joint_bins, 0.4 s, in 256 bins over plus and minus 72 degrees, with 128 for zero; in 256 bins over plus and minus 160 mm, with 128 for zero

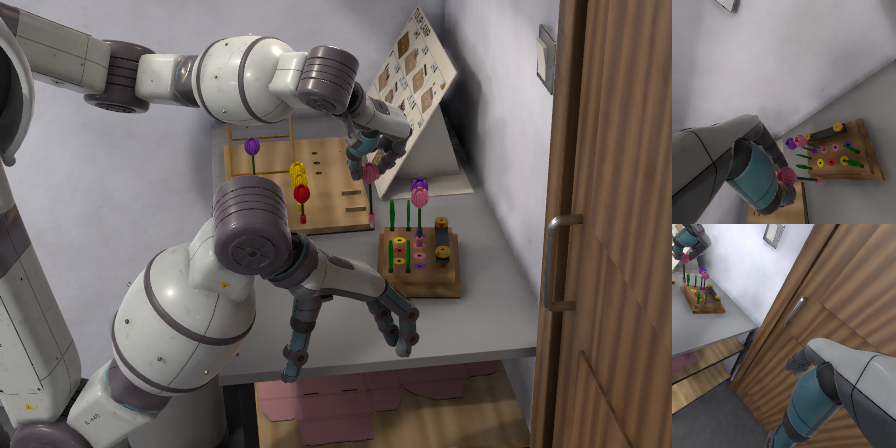R joints 16 1 38 141 21 -114 -24, 418 -406 257, 0 0 -100, 100 0 0, 119, tips 21 -13 152, 30 130 154, 6 130 155. L joints 62 27 -62 101 13 -102 47, 715 111 213, -3 41 -91, -100 -7 0, 13, tips 21 -33 153, 24 -77 154, 9 -55 79. Torso joints 553. Base. Camera -42 -1424 1068, 36 80 -49, 90 -42 -3

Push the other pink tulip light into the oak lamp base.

128 128 128 128 128 128 128 255 128 128 128 128 128 128 128 128 128 133 116 126 106 126 138 126 0 128 128 128 128 128 128 128 128 128 128 128 128 128
